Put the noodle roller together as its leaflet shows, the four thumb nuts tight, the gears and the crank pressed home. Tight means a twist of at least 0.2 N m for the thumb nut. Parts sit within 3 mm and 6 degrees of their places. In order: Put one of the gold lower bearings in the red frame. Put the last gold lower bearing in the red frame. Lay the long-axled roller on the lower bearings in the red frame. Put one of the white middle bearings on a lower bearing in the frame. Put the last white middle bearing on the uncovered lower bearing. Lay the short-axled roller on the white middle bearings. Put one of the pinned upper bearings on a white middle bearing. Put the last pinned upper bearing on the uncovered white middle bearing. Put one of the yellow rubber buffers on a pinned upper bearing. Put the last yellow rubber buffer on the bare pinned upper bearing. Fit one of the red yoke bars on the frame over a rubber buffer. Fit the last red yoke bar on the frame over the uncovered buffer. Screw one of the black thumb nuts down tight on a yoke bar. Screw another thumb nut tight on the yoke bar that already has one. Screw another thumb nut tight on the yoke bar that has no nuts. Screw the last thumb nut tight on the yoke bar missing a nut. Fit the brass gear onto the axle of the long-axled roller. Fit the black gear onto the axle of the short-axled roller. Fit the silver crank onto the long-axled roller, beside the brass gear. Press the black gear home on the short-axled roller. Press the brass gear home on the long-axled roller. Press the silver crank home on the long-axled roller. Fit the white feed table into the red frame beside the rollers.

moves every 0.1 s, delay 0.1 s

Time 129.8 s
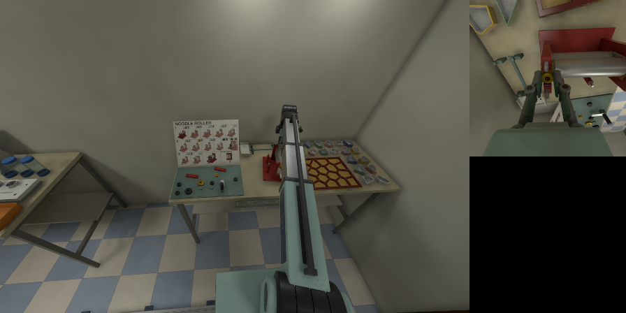C544 R573663443500600501490501401020e569608419

hold
hold
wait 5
R501500500500500500515
R501500500500500500514
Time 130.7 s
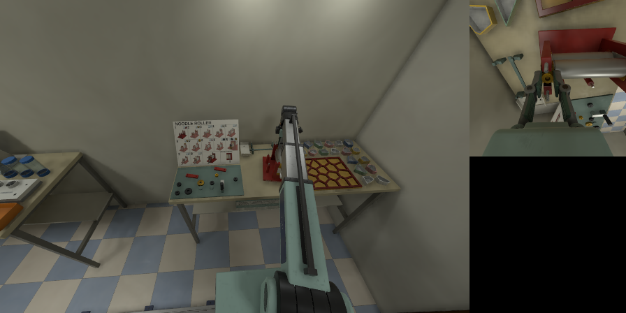C544 R573664443501600501490501401020e569609419

hold
R500500500
hold
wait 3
R500496500
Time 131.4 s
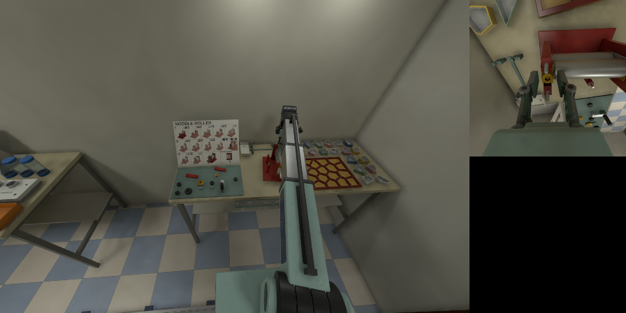C544 R573664443501600501490501401034e569609419

R500492499
R500485499
R500480499
R495476499
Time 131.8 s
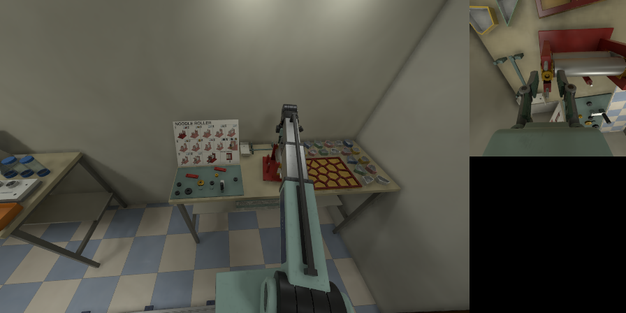C544 R573661443501600501490501401034e569607419

R488475496500500500504
R472479491
R457487485
R445496481
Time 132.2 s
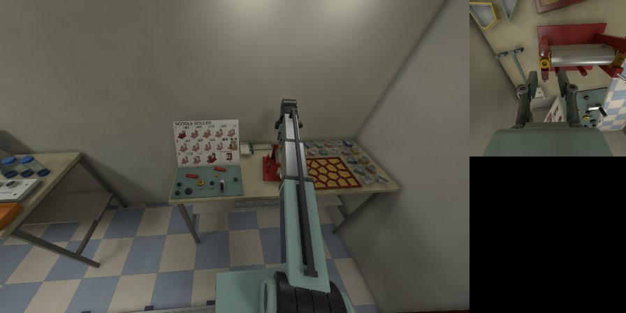C544 R569654442501600501490501401038e566601418

R441503480
R440508479
R441513480
R442515479500500501503
